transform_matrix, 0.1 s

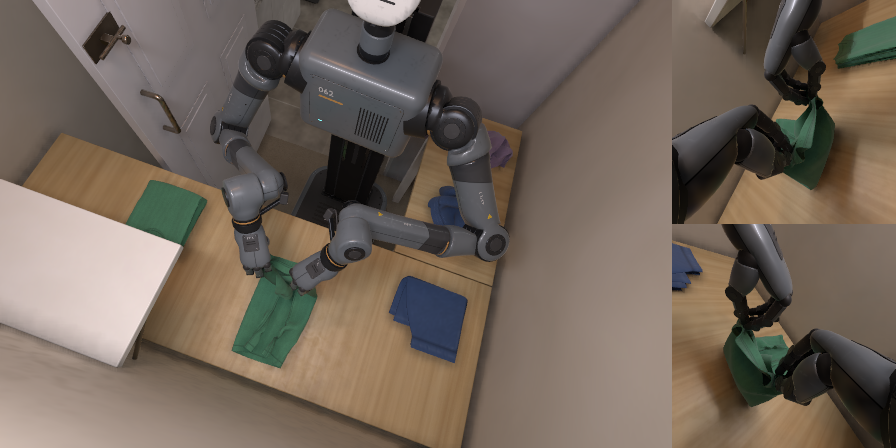R 489 -77 979, -1 0 -100, 86 51 -1, 0, tips 18 42 121, 24 58 124, 6 58 124, -13 53 121. L 483 38 976, -1 0 -100, -80 60 1, 0, tips 17 -45 121, 24 -54 123, 6 -58 124, -13 -53 121. Base. Camera 648 107 1887, -34 -5 -94, -38 92 8
right matrix: -0.515 0.857 -0.012 0.489 0.857 0.515 0.001 -0.077 0.007 -0.010 -1.000 0.979; gripper: 0.000; thumb: 0.018 0.042 0.121; index: 0.024 0.058 0.124; middle: 0.006 0.058 0.124; ring: -0.013 0.053 0.121
left matrix: -0.597 -0.802 -0.011 0.483 -0.802 0.597 0.001 0.038 0.006 0.009 -1.000 0.976; gripper: 0.000; thumb: 0.017 -0.045 0.121; index: 0.024 -0.054 0.123; middle: 0.006 -0.058 0.124; ring: -0.013 -0.053 0.121
base: 0.000 0.000 0.000

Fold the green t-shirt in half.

right matrix: -0.515 0.857 -0.001 0.480 0.857 0.515 0.002 -0.077 0.002 0.000 -1.000 0.980; thumb: 0.019 0.051 0.117; index: 0.023 0.049 0.120; middle: 0.006 0.053 0.122
left matrix: -0.597 -0.802 0.001 0.474 -0.802 0.597 0.002 0.038 -0.002 0.001 -1.000 0.978; thumb: 0.018 -0.053 0.118; index: 0.024 -0.048 0.121; middle: 0.006 -0.054 0.122; ring: -0.013 -0.052 0.121
base: 0.002 0.000 -0.005
